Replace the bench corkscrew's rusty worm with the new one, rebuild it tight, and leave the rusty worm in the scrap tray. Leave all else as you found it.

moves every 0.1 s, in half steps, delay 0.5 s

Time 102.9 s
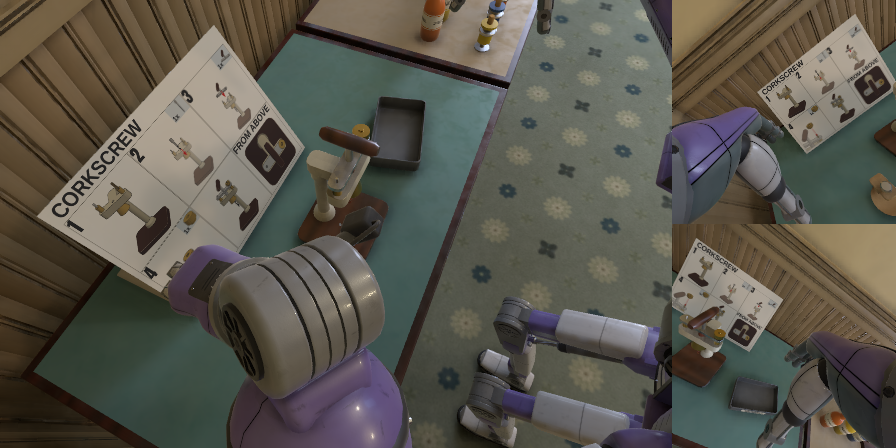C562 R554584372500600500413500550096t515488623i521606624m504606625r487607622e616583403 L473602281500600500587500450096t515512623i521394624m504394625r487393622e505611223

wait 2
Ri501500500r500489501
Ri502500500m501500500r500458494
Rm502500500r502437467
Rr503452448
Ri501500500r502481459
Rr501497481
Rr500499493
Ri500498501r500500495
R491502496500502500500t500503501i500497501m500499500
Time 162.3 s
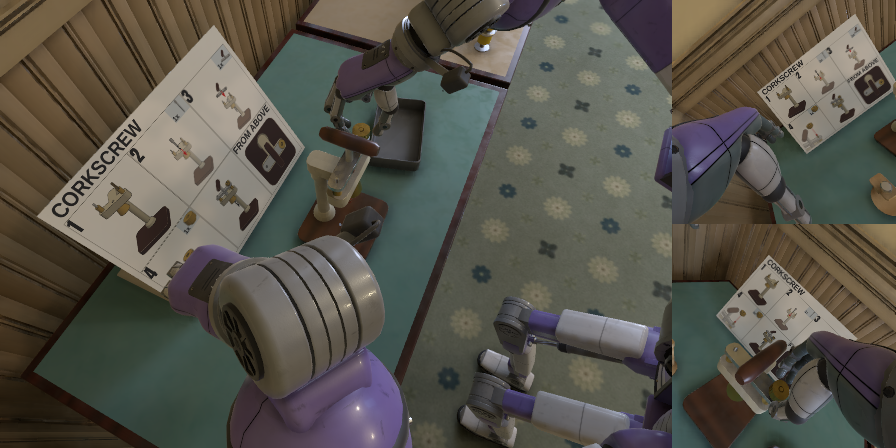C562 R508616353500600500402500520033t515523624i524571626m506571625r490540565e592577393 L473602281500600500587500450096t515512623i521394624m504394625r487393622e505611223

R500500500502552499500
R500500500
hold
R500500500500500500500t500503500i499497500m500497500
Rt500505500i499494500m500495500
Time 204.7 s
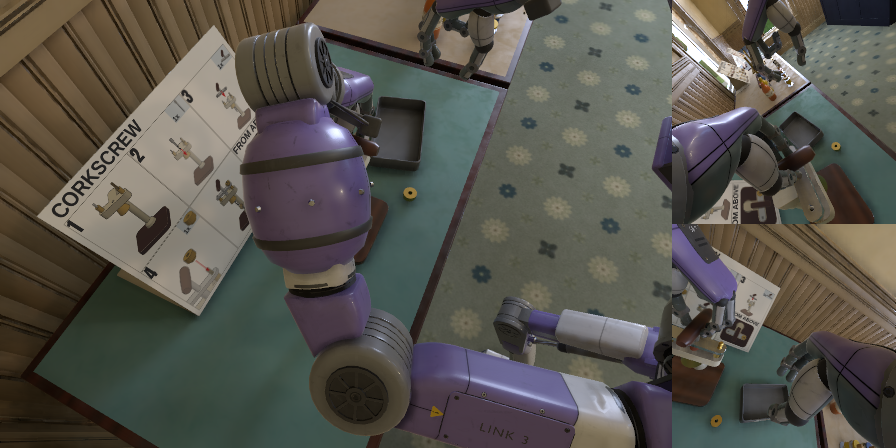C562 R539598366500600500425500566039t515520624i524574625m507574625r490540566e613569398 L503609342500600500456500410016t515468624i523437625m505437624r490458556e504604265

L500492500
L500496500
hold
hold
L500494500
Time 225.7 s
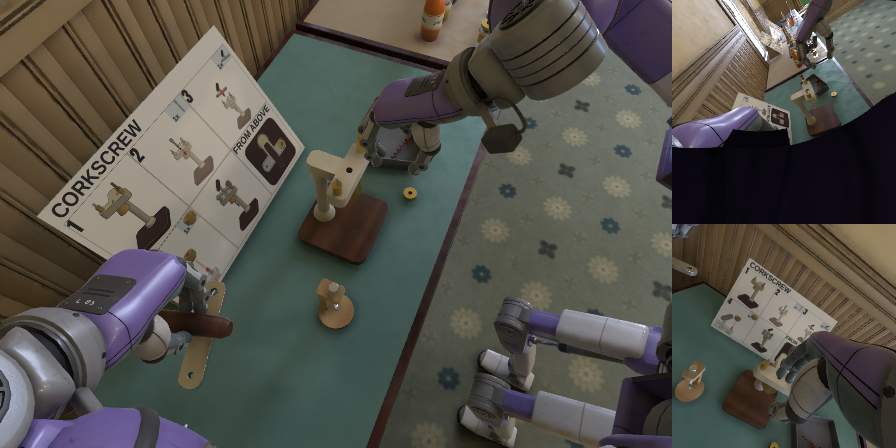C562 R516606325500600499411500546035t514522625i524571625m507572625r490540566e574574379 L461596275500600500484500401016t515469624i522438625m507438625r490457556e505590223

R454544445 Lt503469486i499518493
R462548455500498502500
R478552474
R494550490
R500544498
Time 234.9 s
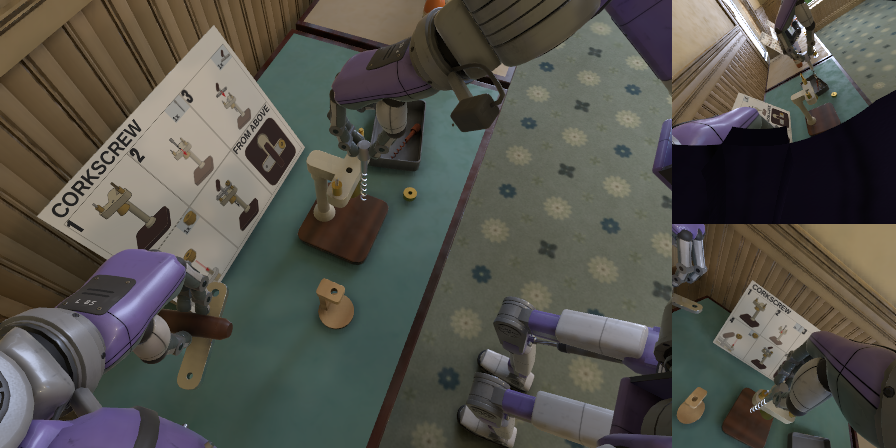C562 R508590327499600500410499544008t515535624i523559625m506559625r490543556e577561374 L461596275500600500484500401015t515469624i524438625m505438625r490457556e505590223

R487512526m500491496
R492520515 Li496519492m500515492
R497524505
R498522500
R500516498
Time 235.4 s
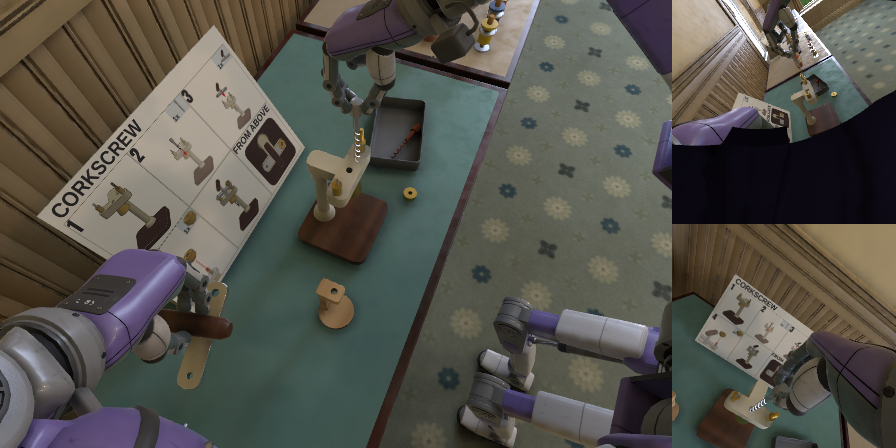C562 R505590341500600500410500544008t515535624i523559625m506559625r490543556e580564379 L461596275500600500484500401015t515469624i524438625m505438625r490457556e505590223

R500510498
R500506500
hold
R500500500
hold
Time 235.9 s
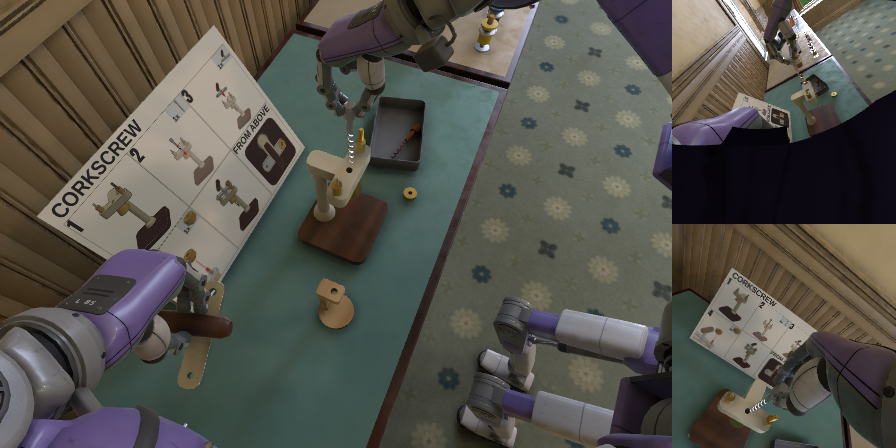C562 R504595343500600500410500544008t515535624i523558625m507559625r490543556e580567381 L461596275500600500484500401015t515469624i523438625m505438624r490457556e505590223

hold
R500502498
R501504496
R501506496501500502500
R500506498 Lt503468486m500514494
R500506500501500502500
R500504500501500502500
R500502498
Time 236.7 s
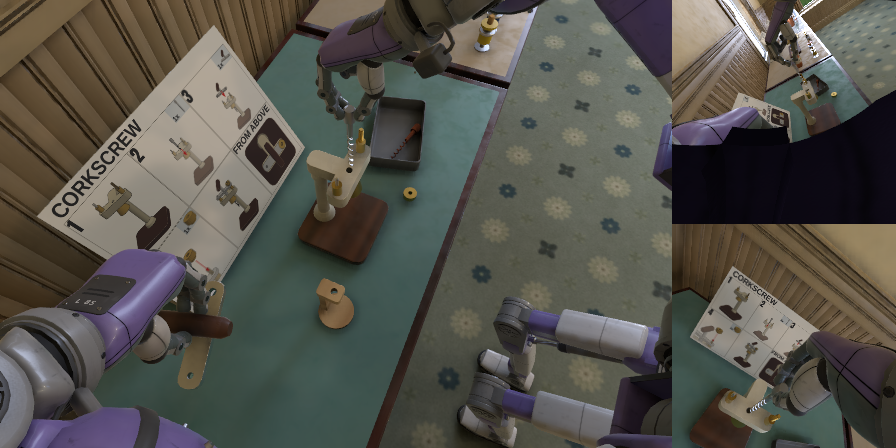C562 R503596343500600500410500544008t515535624i523558625m507559625r490543556e580568381 L461596275500600500484500401015t515469624i523438625m505438624r490457556e505590223

hold
R500500500
hold
hold
R500502502
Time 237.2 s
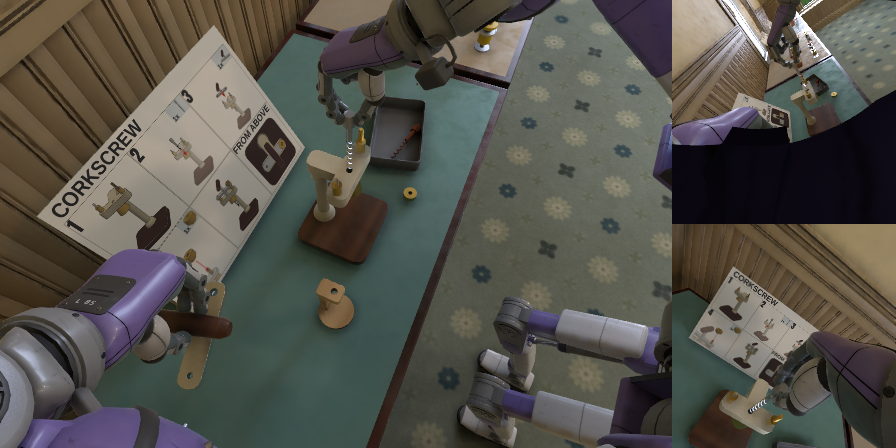C562 R503598342497600502410497544008t515535624i523558625m507559625r490543556e580568382 L461596275500600500484500401015t515469624i523438625m505438625r490457556e505590223

hold
R500504502
R502504500
Rt502515495i499493498
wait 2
R500502500
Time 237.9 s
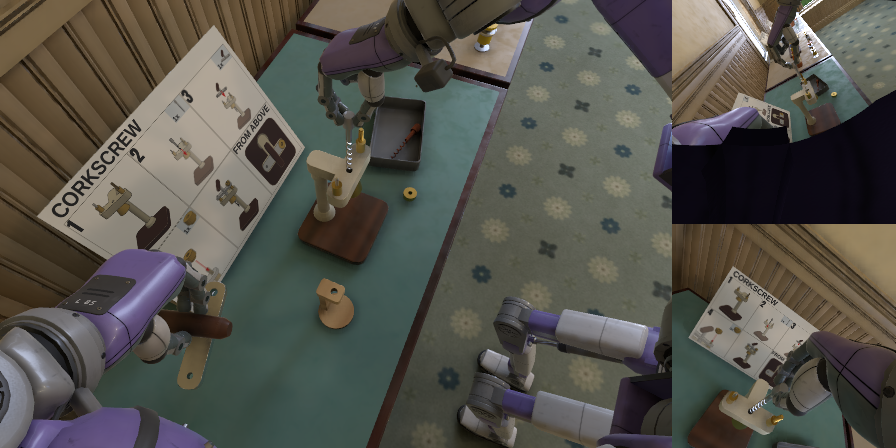C562 R503598342497600502410497544008t515535624i523558625m507559625r490543556e580569382 L461596275500600500484500401015t515469624i523438625m505438625r490457556e505590223

R500504500
R500506500
R500508500
R500508500
R500508500
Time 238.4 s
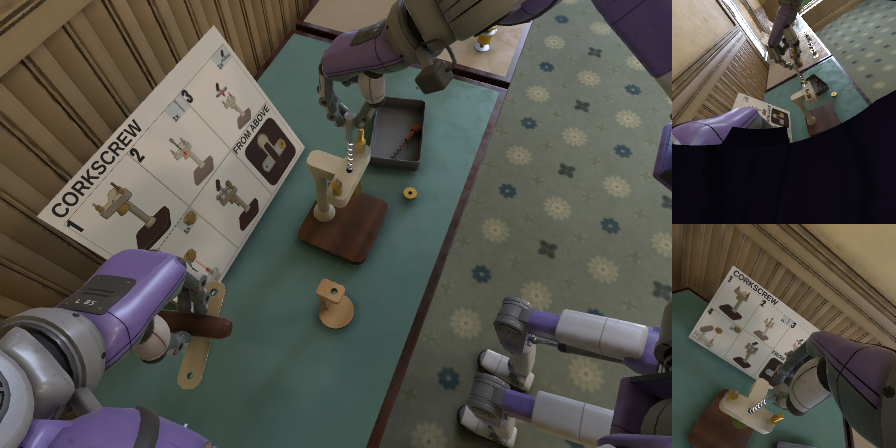C562 R503599342497600502410497544008t515535624i524558625m507559625r490543556e580569382 L461596275500600500484500401015t515469624i523438625m505438625r490457556e505590223

R502508500
R502510500
R500510500
R500508500
hold
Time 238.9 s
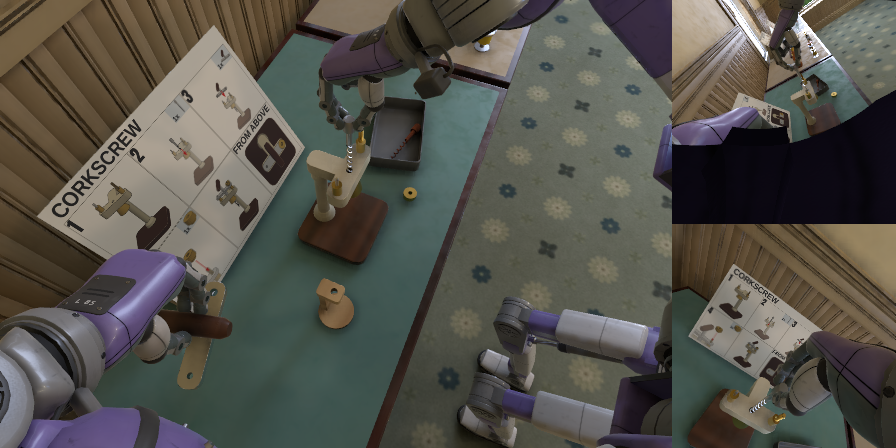C562 R503600342497600502410497544008t515535624i524558625m507559625r490543556e580570383 L461596275500600500484500401015t515469624i523438625m505438625r490457556e505590223

R500500500
hold
hold
R500502500
R500504500
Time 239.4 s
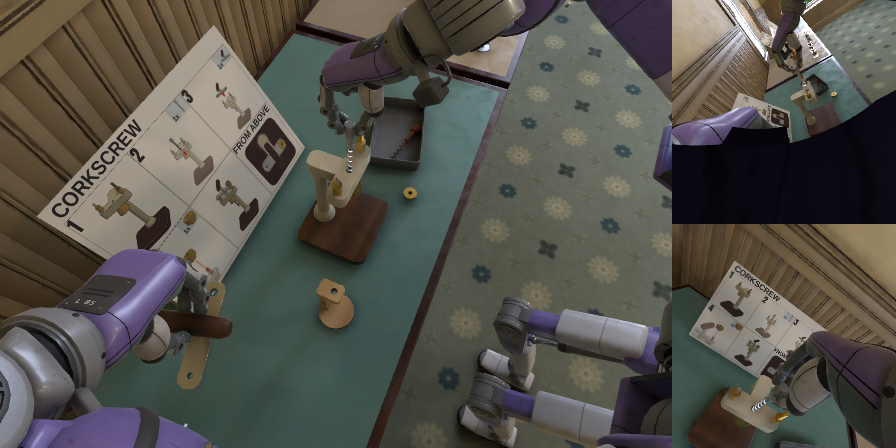C562 R504603343498600502410497544008t515535624i524558625m507559625r490543556e580571383 L461596275500600500484500401015t515469624i523438625m505438625r490457556e505590223

R500510500
R498516500
R498520500
R500520500 Lt502469486i498518493m500514493
R500522502
R500522502
R502524500
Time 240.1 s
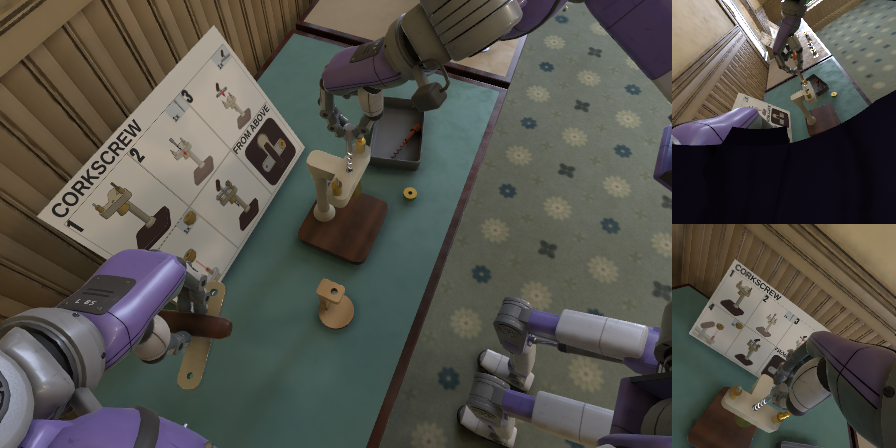C562 R503605343497600502410497544008t515535624i524558625m507559625r490543556e580572383 L461596275500600500484500401015t515469624i523438625m505438625r490457556e505590223

R504524499
R502522499
R500520500
R500522500
R499522498
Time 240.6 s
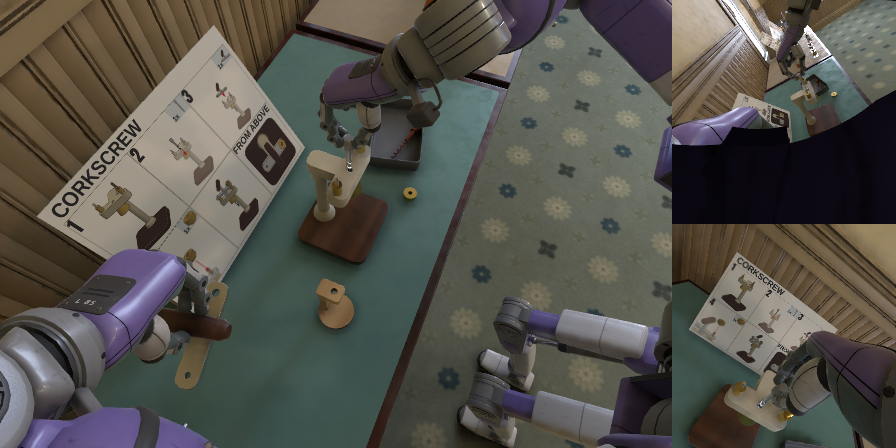C562 R503611343497600502410497544008t515535624i524558625m507559625r490543556e580575384 L461596275500600500484500401015t514469624i524439625m506438625r490457556e505590223

R499522498
R500522500 Lt505469486
R500520502
R500518502
R500512502
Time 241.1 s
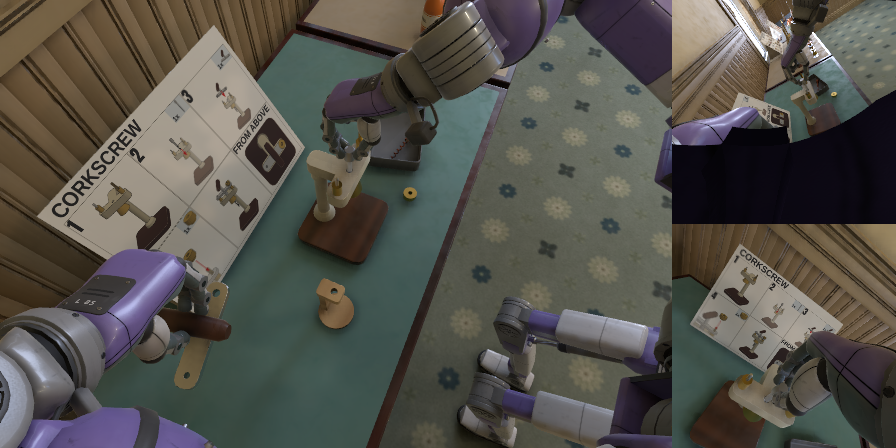C562 R503617342497600502410497544008t515535624i524558625m507559625r490543556e579578385 L461596275500600500484500401015t514469624i524439625m506438625r490457556e505590223

R500508502
hold
hold
hold
R500502500
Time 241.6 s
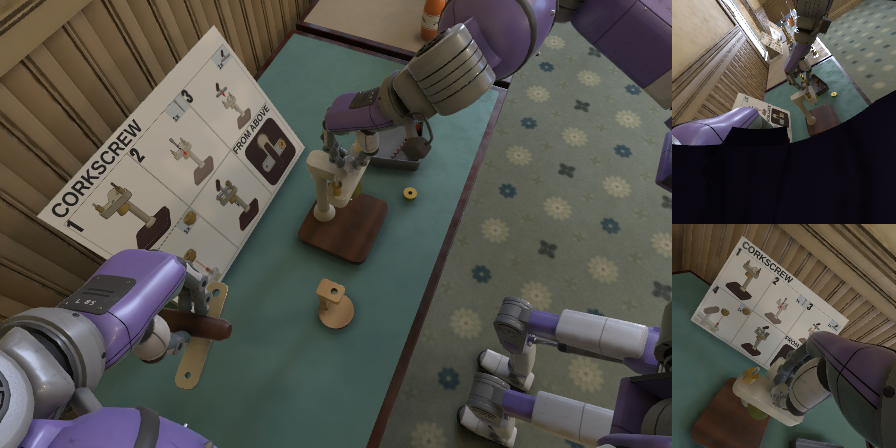C562 R503622343498600502410497544008t515535624i524558625m507559625r490543556e579581386 L461596275500600500484500401015t514469624i524439625m506438625r490457556e505590223

R500504498
R500506498
R500506498
R500504498
R500504498
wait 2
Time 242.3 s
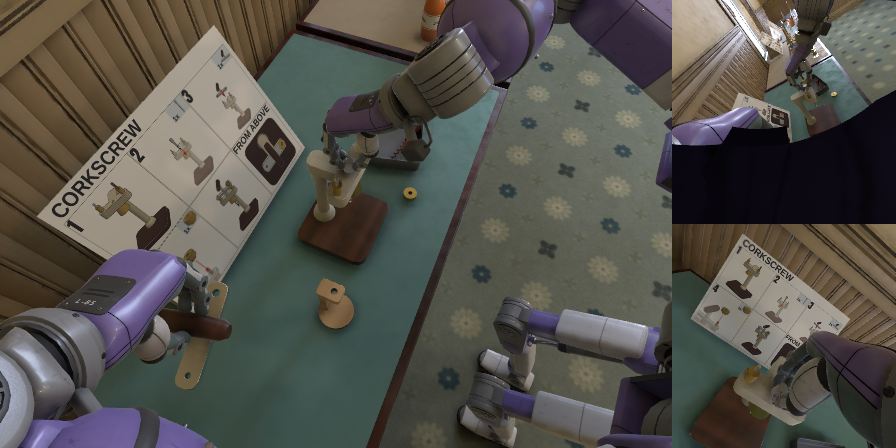C562 R503623342497600502410497544008t516535624i524558625m507559625r490543556e579581386 L461596275500600500484500401015t514469624i524439625m506438625r490457556e505590223

Rt501507498i499496499m499495498
Rt500499500i500499500m500499500
Ri500501500m500501500
Rt500499500i500502500m501502500 Lt506468486
Rt500499500i500503500m500503500
Rt500498500i500503500m500503500
Rt500492500i500508500m500508500r500499504
Rr500498506
Rr500498507
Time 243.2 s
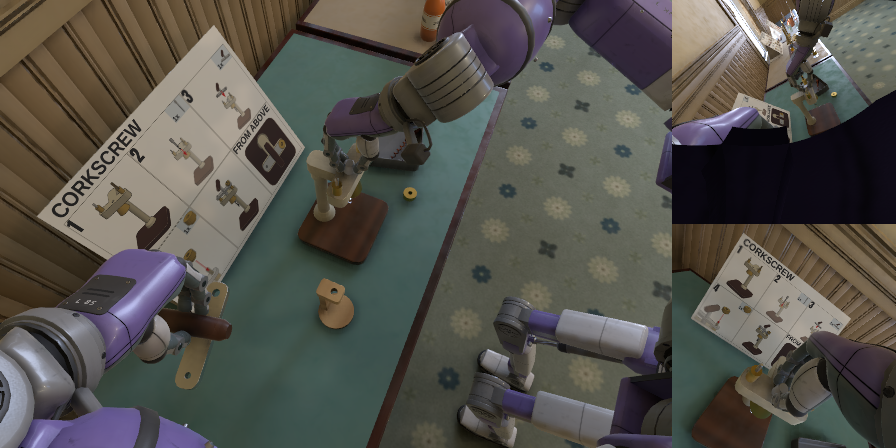C562 R503624342497600502410497544012t515533624i524559625m506560625r490543556e579582386 L461596275500600500484500401015t514469624i524439625m506438625r490457556e505590223

Rr500499505
Rt500499500r500499503
Rr500500502
hold
Rr500500501
